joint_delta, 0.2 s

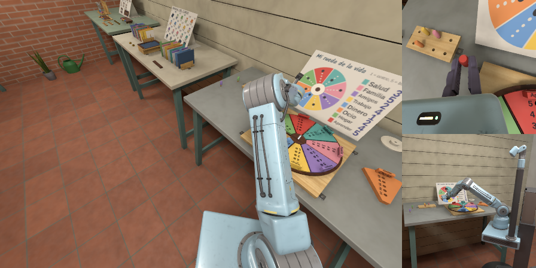R joints -19 54 -49 88 122 27 75, 790 -136 958, 84 -22 -50, -25 -97 0, 14. Torso joints 464. Base. Camera 16 197 1448, 64 11 -76, 16 -99 0

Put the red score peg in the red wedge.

R493486457581533566429486 B500500500
